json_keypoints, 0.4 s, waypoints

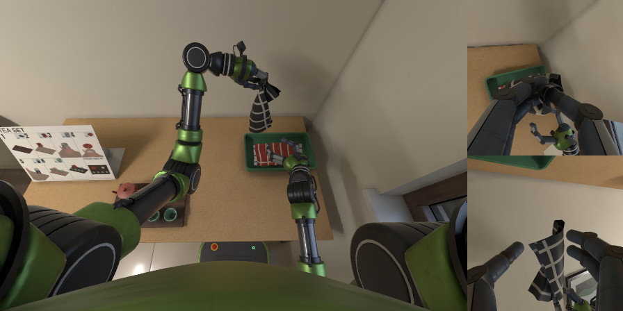R 505 -167 1019, 84 48 -25, -50 86 -1, 57, tips 0 -37 146, 12 36 147, -12 36 146. L 627 -81 1222, 35 -63 -70, -34 -78 53, 0, tips 0 4 144, 12 -5 148, -12 -5 147. Base. Camera 98 1 1655, 48 1 -88, 2 -100 0
{"right": {"points": [405.0, -225.4, 1049.0, 524.7, -200.4, 1019.0, 486.3, -134.2, 1018.5], "thumb": [0.0, -37.5, 145.6], "index": [11.5, 36.1, 146.7], "middle": [-11.5, 36.3, 146.3]}, "left": {"points": [585.4, -5.7, 1305.4, 623.8, -88.7, 1227.0, 630.7, -73.2, 1216.5], "thumb": [0.0, 3.7, 143.8], "index": [11.5, -4.6, 148.1], "middle": [-11.5, -4.6, 146.8]}, "base": [0.0, 0.0, 0.000]}

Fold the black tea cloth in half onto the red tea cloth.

{"right": {"points": [433.6, -248.9, 1083.0, 543.3, -206.7, 1037.2, 492.9, -147.5, 1036.9], "thumb": [0.0, -38.1, 145.6], "index": [11.5, 36.1, 146.8], "middle": [-11.5, 36.9, 146.3]}, "left": {"points": [586.9, 12.4, 1305.0, 620.6, -72.6, 1226.6, 628.3, -57.5, 1216.1], "thumb": [0.0, -24.0, 125.7], "index": [11.5, 22.6, 131.7], "middle": [-11.5, 19.4, 132.9]}, "base": [-0.1, 0.2, 0.000]}
